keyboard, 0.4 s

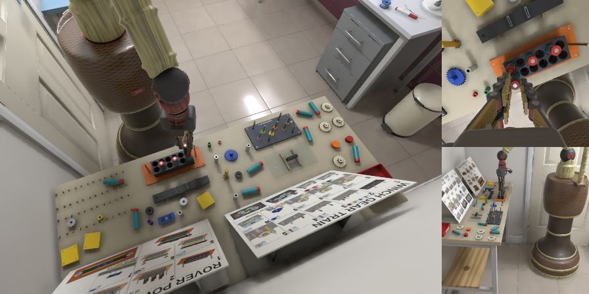R -107 676 375, 0 100 0, -100 0 0, 16. Base. Camera 774, 2 88 48, 100 -2 0

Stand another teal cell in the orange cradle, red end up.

> f7 z10
